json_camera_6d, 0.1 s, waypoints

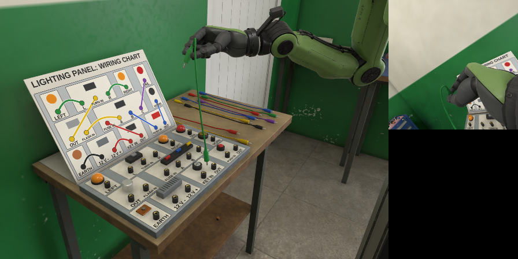R -6 -168 660, -67 56 -48, -74 -50 45, 1, tips 16 36 124, 16 57 126, 7 45 63, -10 43 56. Camera 1332, 1 -88 -47
{"arm": {"position": [-0.006, -0.168, 0.660], "rotation": [-0.016, -0.659, -0.752, -0.738, -0.500, 0.453], "gripper": 0.001, "thumb": [0.016, 0.036, 0.124], "index": [0.016, 0.057, 0.126], "middle": [0.007, 0.045, 0.063], "ring": [-0.010, 0.043, 0.056]}}

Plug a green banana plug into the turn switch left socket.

{"arm": {"position": [0.005, -0.182, 0.687], "rotation": [-0.019, -0.664, -0.748, -0.732, -0.500, 0.463], "gripper": 0.000, "thumb": [0.018, 0.050, 0.119], "index": [0.018, 0.041, 0.120], "middle": [0.007, 0.045, 0.063], "ring": [-0.010, 0.042, 0.056]}}
